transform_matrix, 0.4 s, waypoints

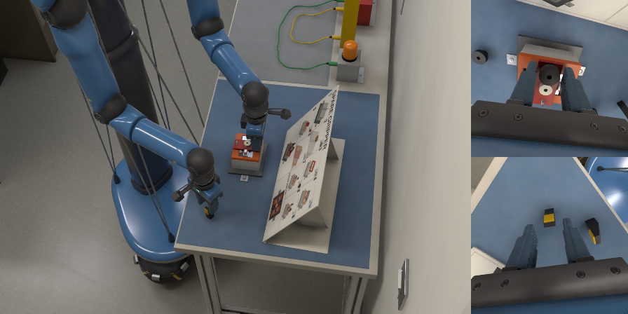R 437 -179 75, 0 0 -100, -100 6 0, 38. L 419 75 103, 0 0 -100, 51 -86 0, 36. Base. Camera 1196 -787 1682, -41 40 -82, 75 65 -6
right matrix: -0.065 -0.998 -0.004 0.437 -0.998 0.065 -0.001 -0.179 0.002 0.004 -1.000 0.075; gripper: 0.038
left matrix: 0.862 0.508 -0.002 0.419 0.508 -0.862 0.001 0.075 -0.001 -0.002 -1.000 0.103; gripper: 0.036
base: 0.000 0.000 0.000

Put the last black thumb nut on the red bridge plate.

left matrix: 0.861 0.509 -0.002 0.416 0.509 -0.861 0.002 0.079 -0.001 -0.002 -1.000 0.123; gripper: 0.046
base: 0.000 0.000 -0.001
